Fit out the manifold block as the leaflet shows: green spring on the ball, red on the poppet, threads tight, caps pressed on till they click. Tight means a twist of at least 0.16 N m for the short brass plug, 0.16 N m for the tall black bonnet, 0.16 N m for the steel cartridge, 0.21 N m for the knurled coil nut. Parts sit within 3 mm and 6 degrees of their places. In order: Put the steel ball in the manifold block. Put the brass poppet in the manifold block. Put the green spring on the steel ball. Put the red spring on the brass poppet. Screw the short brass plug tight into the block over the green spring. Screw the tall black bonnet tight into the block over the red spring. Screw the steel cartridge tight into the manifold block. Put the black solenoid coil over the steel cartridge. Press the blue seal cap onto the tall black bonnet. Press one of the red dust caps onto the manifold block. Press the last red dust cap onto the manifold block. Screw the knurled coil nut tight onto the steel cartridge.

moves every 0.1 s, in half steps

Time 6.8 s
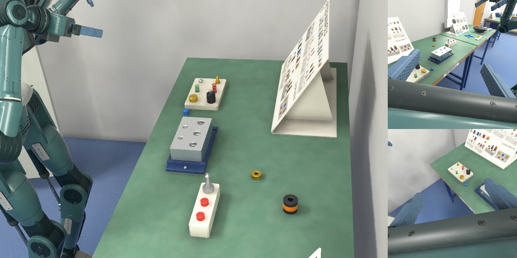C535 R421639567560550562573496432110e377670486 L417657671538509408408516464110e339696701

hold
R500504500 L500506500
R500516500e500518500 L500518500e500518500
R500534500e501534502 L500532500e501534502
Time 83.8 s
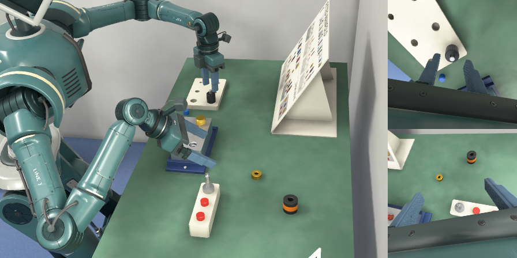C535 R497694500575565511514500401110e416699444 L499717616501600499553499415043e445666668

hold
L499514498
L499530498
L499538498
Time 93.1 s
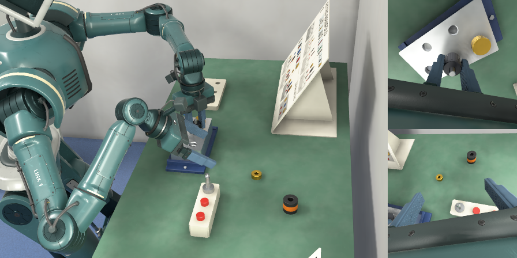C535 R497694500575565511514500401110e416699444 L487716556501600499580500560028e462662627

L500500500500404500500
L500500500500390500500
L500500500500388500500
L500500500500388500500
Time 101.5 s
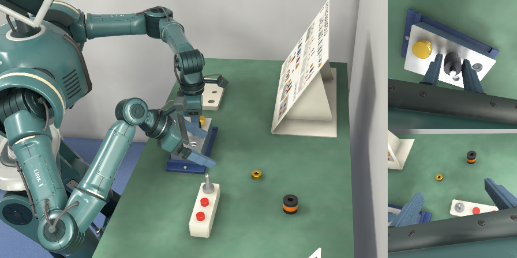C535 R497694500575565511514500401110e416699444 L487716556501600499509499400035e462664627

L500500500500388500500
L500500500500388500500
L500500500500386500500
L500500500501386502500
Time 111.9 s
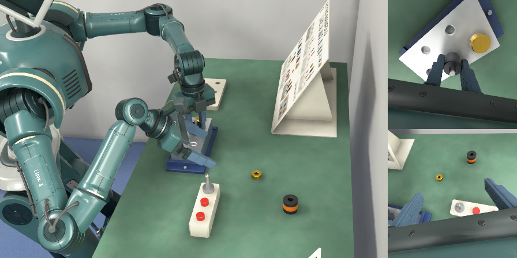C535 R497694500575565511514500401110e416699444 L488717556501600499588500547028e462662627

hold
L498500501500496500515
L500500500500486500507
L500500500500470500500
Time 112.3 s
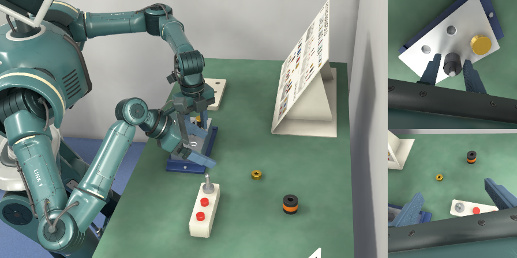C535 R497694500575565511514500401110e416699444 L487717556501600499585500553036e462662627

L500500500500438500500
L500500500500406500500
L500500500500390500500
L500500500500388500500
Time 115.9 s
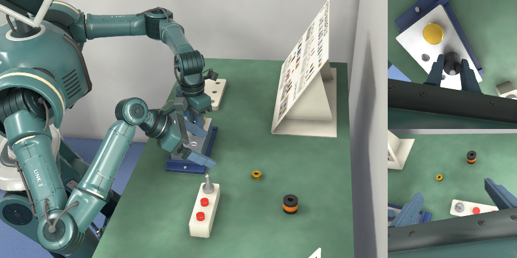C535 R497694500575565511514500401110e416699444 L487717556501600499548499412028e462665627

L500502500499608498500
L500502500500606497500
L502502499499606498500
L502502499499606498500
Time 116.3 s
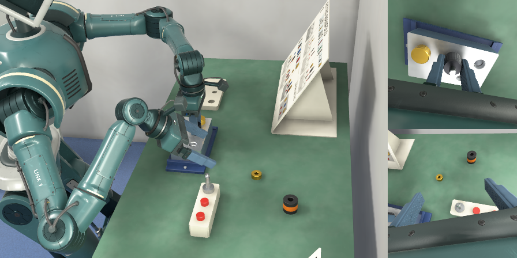C535 R497694500575565511515500401110e416699444 L487717556501600500472500404028e462664627

L502502499499608498500
L502502499500608500500
L502502499500606500500
L502502499499604498500
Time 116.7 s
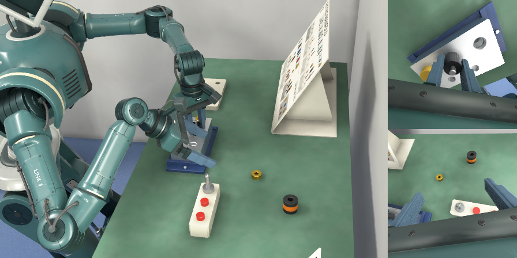C535 R497694500575565511514500401110e416699444 L487717557501600500412500453028e462664627

L500502497499594498500
L500500497499580498500
L500500497500566500500
L499500498500554500500
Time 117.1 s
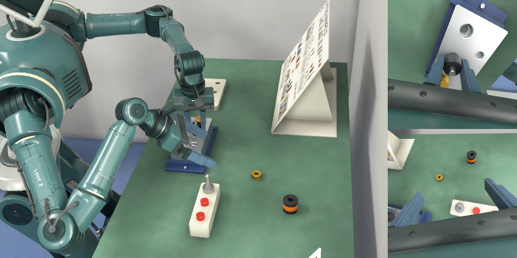C535 R497694500575565511514500401110e416699444 L487717556501600499400501507029e462663627

L500500500500532500500
hold
hold
L500500500500500500515
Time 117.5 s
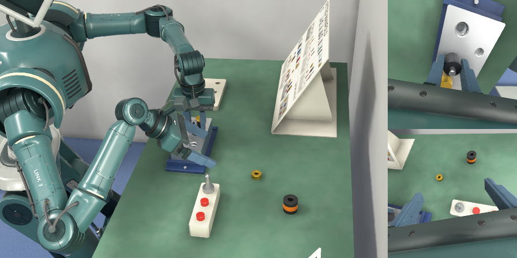C535 R497694500575565511514500401110e416699444 L487717556501600499401501515028e462663627

L500500500500500500510
hold
hold
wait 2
L500476500
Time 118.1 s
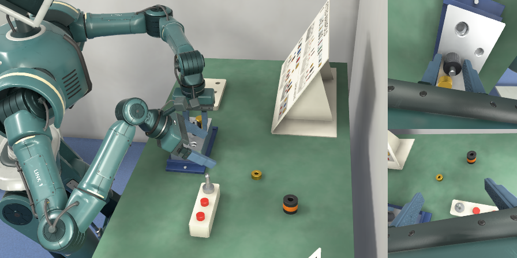C535 R497694500575565511514500401110e416699444 L487717556501600499401501515038e462663627

L501450502
L502440512498494497500
L501448524492486493500
L501466540488476492500
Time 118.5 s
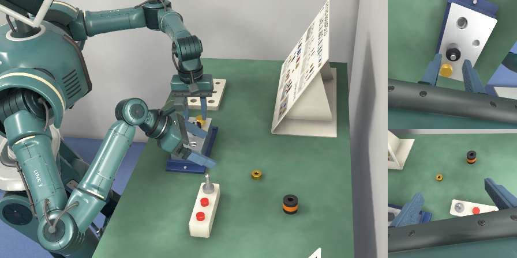C535 R497694500575565511515500401110e416699444 L488706559503600497401504510038e461658631

L500484548487472490500
L501492550486470488500
L503494552486468488500
L504494553486468488500
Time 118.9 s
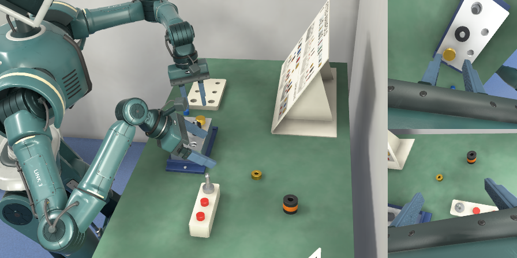C535 R497694500575565511515500401110e416699444 L488703570514598488402512487038e457658647

L502494554486470488500
L501494553486470488500
L503494552483468488500
L504492553483468488500
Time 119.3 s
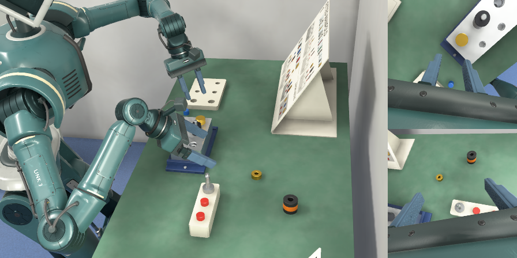C535 R497694500575565511515500401110e416699444 L489702581526595481409518463038e450660662

L504492556486470488500
L502492554486470488500
L504492553486470488500
L504492556486468488500
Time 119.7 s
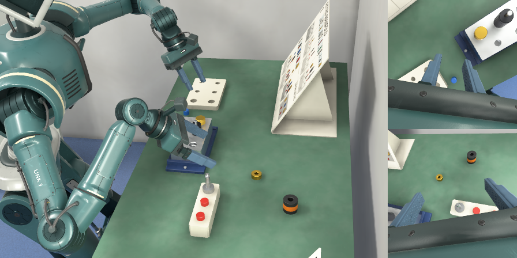C535 R497694500575565511515500401110e416699444 L489700593540589478422520441038e440662674

L504492556486468488500
L504492556486470488500
L504492556486470488500
L504492556486468488500
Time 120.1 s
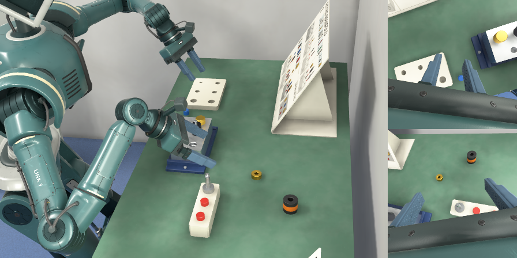C535 R497694500575565511515500401110e416699444 L490698605552583479439519423038e428664683

L504490556486468488500
L504492556484470487500
L502492557484470487500
L502492557486470488500
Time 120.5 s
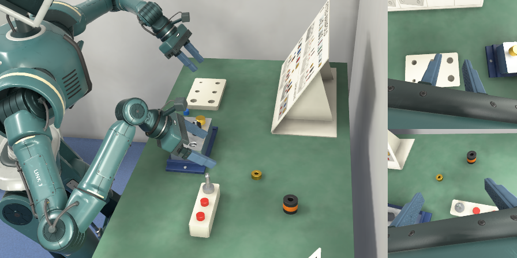C535 R497694500575565511515500401110e416699444 L491696618564575483461513409038e416665690

L502490557486468488500
L502492557486468488500
L502490557486470488500
L503492552487474490500
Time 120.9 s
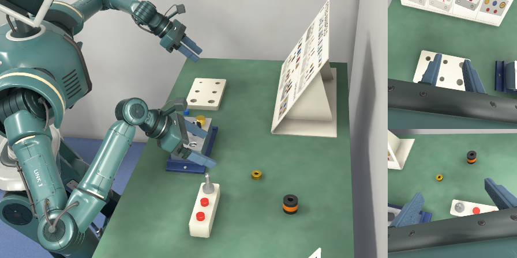C535 R497694500575565511515500401110e416699444 L491694630574567491484505401038e405664694

L502494542488478492500
L500498523493486495500
hold
L501500502
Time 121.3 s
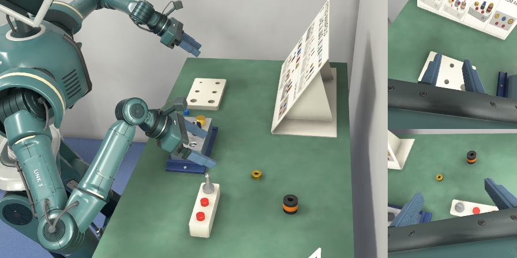C535 R497694500575565511515500401110e416699444 L491693636577564496495500400038e401664695

hold
R500500500498498501460 L500500500
R501506502493492508460
R500512503490484516460
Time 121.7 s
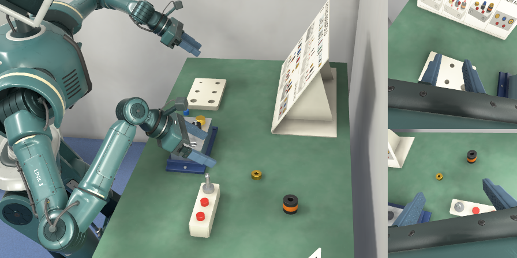C535 R497695500574567512517498401100e417699444 L491693636577564496494500400038e401664695

R500514503487478523460
R498516501484476525460
R498516501484476525462
R497516502486476524500
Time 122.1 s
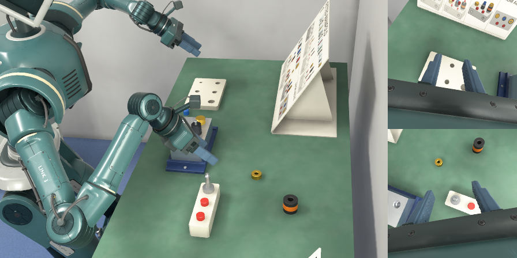C535 R496698500558580515534493406064e423695444 L491693636577564496494500400038e401664695

R497516502486478524500
R498516501484478525500
R497514500483476524500e533478510
R497514500485476522500e529470505
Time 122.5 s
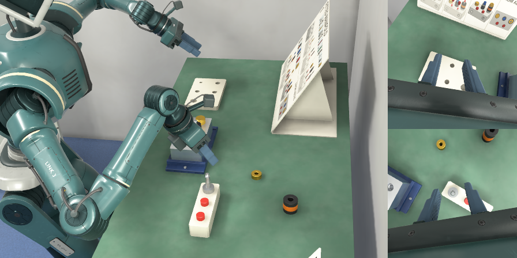C535 R496701501540591515552491415044e430691447 L491693636577564496494500400038e401664695

R496514498486476524500e529466505
R497514500484478525500e531466506
R497512500484478525500e532468511
R496512498486476524500e528472513
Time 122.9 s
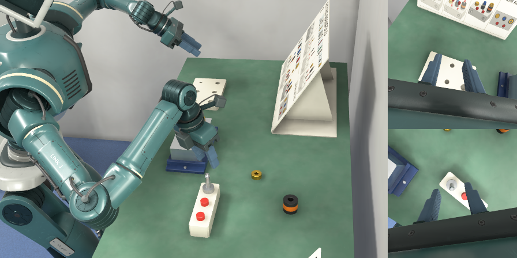C535 R495704501520598509567493426044e437684448 L491693636577564496494500400038e401664695

R498512497486476524500e528470513
R498514497485478522500e530468515
R499520498488484517500e519480511
R499526498492488512500e508486504
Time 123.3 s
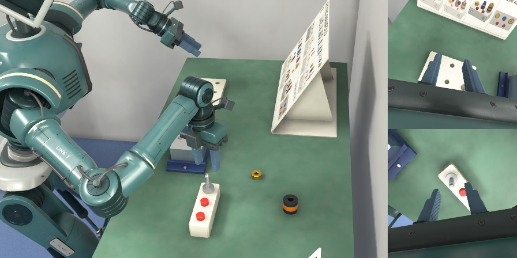C535 R494707501503600502579499439044e442679451 L491693636577564496494500400038e401664695

R499518498e502492499
Re502494499
R500500500
R500500500
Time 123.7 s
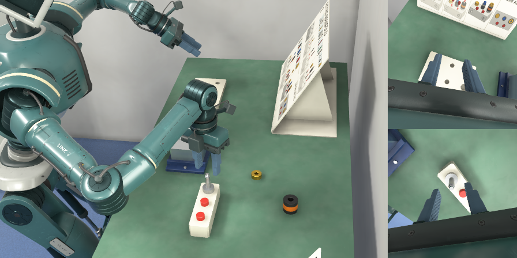C535 R494710500500600500581499441044e442677451 L491693636577564496494500400038e401664695

R500504500501500502500
R497516500e498496497
R496530501e493492491
R497536500
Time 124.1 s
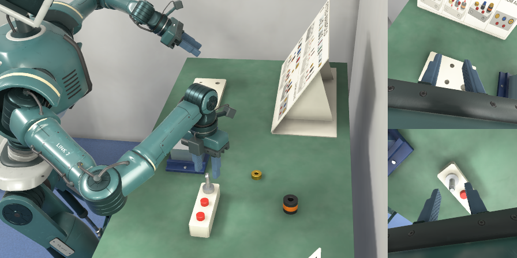C535 R494713500500600500581500441044e442677450 L491693636577564496494500400038e401664695

R500540500
R500542500
R500540500
R500536500
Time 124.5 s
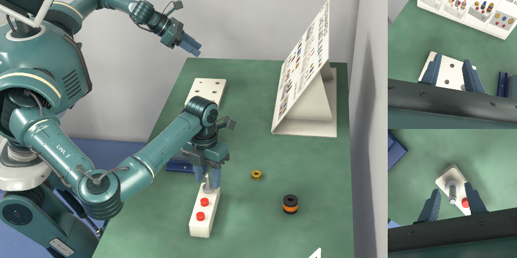C535 R494722500500600500581500441044e440679449 L491693636577564496494500400038e401664695

R500530500
R500520500
hold
hold
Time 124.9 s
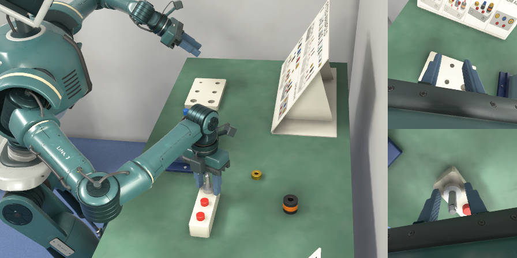C535 R494726500500600500581500441044e439681449 L491693636577564496494500400038e401664695

R500498500500500500474
hold
R500500500
hold
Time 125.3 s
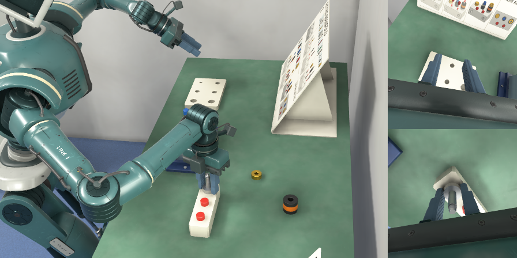C535 R494726500500600500581500441030e439681449 L491693636577564496494500400038e401664695

hold
hold
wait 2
R500476500
R498450501500498500500
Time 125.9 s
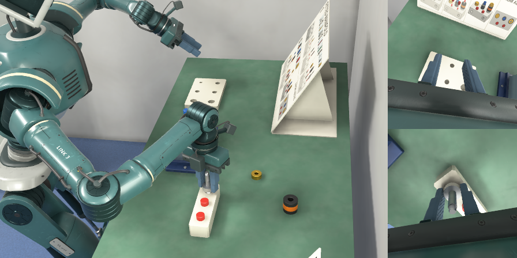C535 R494723500500600500581500441029e440680449 L491693636577564496494500400038e401664695

R497434510500494500500
R496434518500488500500e519468508
R492452535500478500500e523466513
R487472551500470500500e525470519
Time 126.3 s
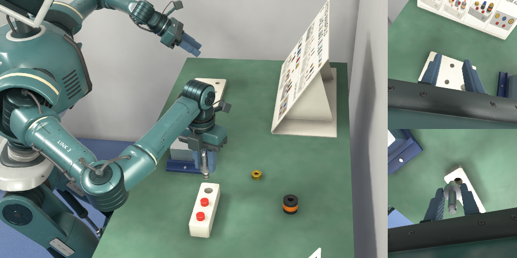C535 R492711506500600500587500451029e443674451 L491693636577564496494500400038e401664695

R485488558500466500500e527476524
R486494557500464500500e527486527
R486496557501464502500e526498530
R485496558501464502500e527502534
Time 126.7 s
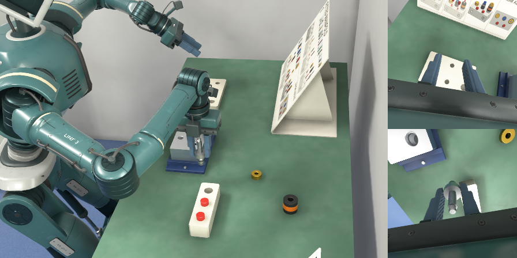C535 R490710518499600500597501476029e449671456 L491693636577564496494500400038e401664695

R488494558500466500500e527494534
R488496558500466500500e526480533
R486496557500464500500e524478530
R485496555502464499500
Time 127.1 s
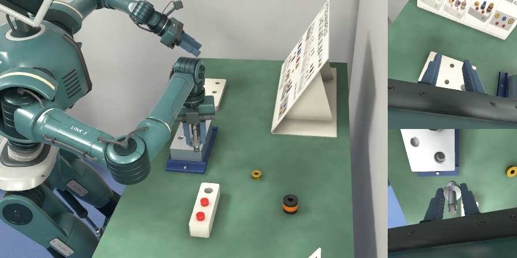C535 R487709531500600500600500503029e454668463 L491694636577564496494500400038e401663695

R486496557502466499500
R488496556500468500500
R490508541500474500500
R493518526501482502500
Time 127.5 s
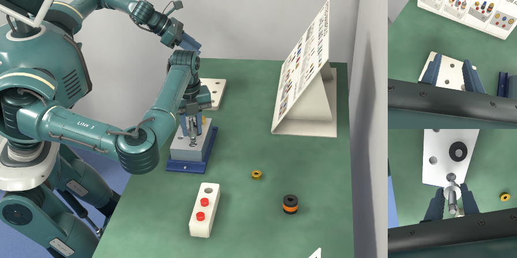C535 R484710541500600500597500524029e459668471 L491693636577564496494500400038e401664695

R496514514
R499504506500498500500
hold
hold
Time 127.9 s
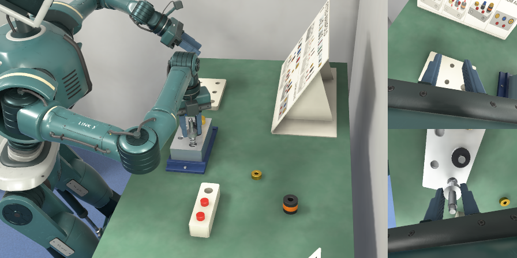C535 R484711543499600500597501526029e459669473 L491693636577564496494500400038e401664695

R500504500
R500508500
R500512500
R500512500
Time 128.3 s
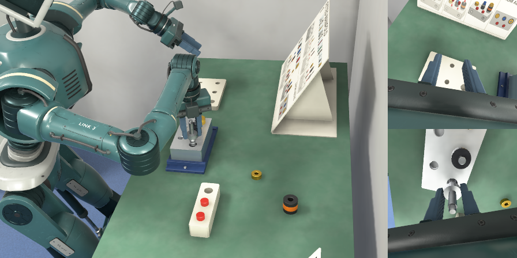C535 R484713543499600500597501526029e459670473 L491693636577564496494500400038e401664695

R500516500
R500520500
R499518498
R499512498
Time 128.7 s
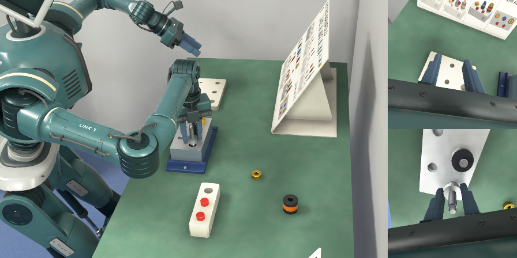C535 R484717543499600501597501526029e459672472 L491693636577564496494500400038e401664695

R500510500
R500512500
hold
hold
hold
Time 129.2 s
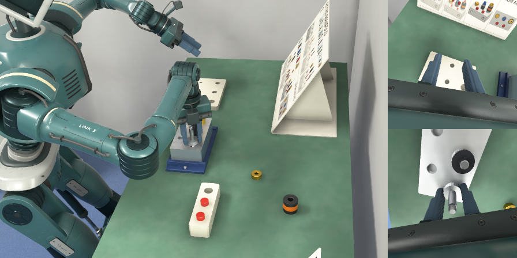C535 R484718543499600501597500526029e459673472 L491693636577564496494500400038e401664695

R500506500500516500500
R500506500500538500500
R500506500500570500500
R500506500500596500500
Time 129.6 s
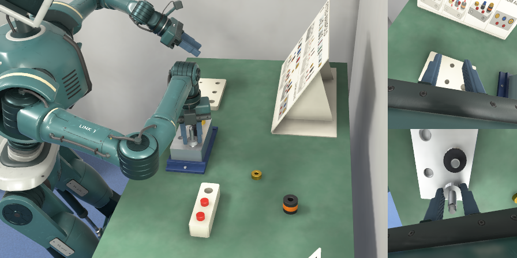C535 R484718543500600501600500499029e459673472 L491693636577564496494500400038e401664695

R500506500500610500500
R500504500500614500500
R500504500501614502500
R500504500501612502500
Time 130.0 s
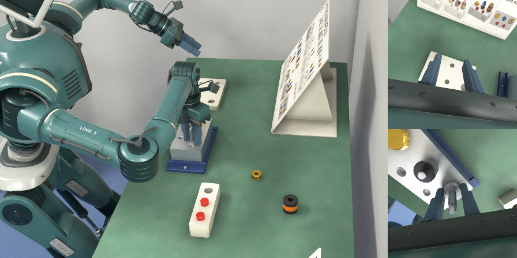C535 R484718543500600500567501426029e458675473 L491693636577564496494500400038e401664695

R500504500500614500500
R498504501501612502500
R498504501501614502500
R498504501501614502500e498506501
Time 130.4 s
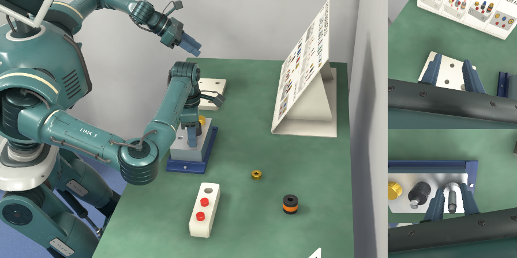C535 R484718542500600500491500400029e458678473 L491693636577564496494500400038e401664695

R498504501501614502500e502490499
R498504501501612502500
R498504501501612502500
R498504501501614502500
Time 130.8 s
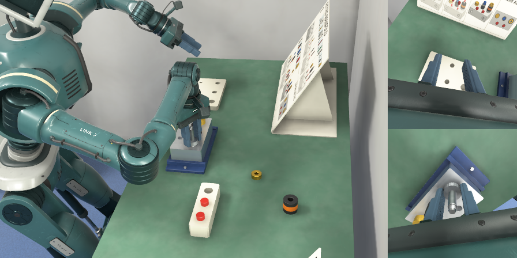C535 R484719542500600500420500440029e458677473 L491693636577564496494500400038e401664695

R498504501503614500500
R500504503503606500500
R500504503500566500500
R500504503500524500500
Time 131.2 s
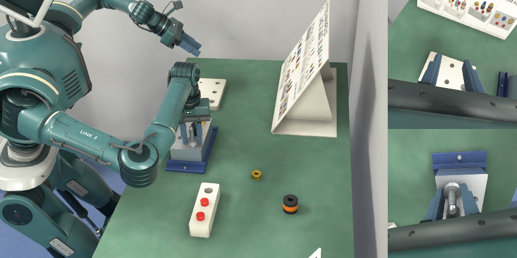C535 R484719542500600500400500505029e458680474 L491693636577564496494500400038e401664695

hold
hold
R498502501500488500515
R500500500500470500507
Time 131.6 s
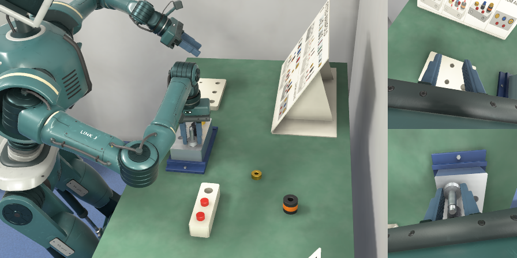C535 R484719542500600500400500504030e458680474 L491693636577564496494500400038e401664695

R500500500500436500500
R500498500500406500500
R500500500500392500500
R500500500500388500500
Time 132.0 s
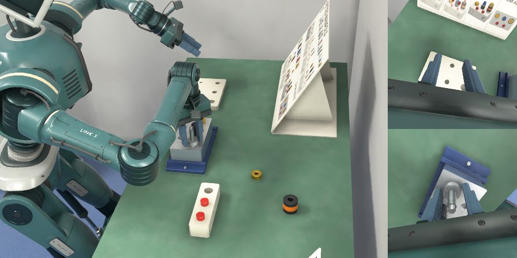C535 R484719542500600500417500445036e458678473 L491693636577564496494500400038e401664695

R500500500500388500500
R500500500500388500500
R500500500500388500500
R500500500502388499500
